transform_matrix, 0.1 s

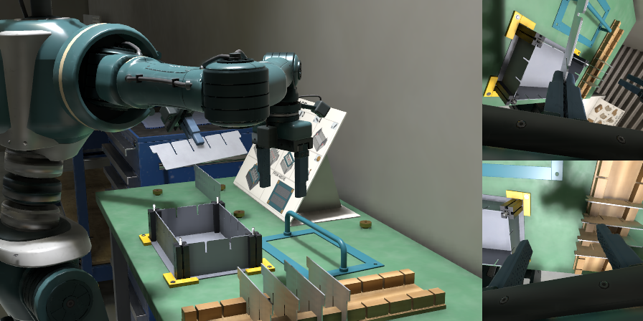R 303 -360 201, 0 0 -100, 2 -100 0, 84. L 399 42 210, 1 -71 -71, 0 -71 71, 2. Base. Camera -496 -1247 529, 61 76 -23, 78 -63 -3
right matrix: 1.000 0.016 0.003 0.303 0.016 -1.000 -0.001 -0.360 0.003 0.001 -1.000 0.201; gripper: 0.084
left matrix: 1.000 0.004 0.006 0.399 0.007 -0.707 -0.707 0.042 0.001 0.707 -0.707 0.210; gripper: 0.002
base: 0.000 0.000 0.000

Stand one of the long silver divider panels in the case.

left matrix: 1.000 0.001 0.009 0.399 0.007 -0.707 -0.708 0.041 0.006 0.708 -0.707 0.221; gripper: 0.000
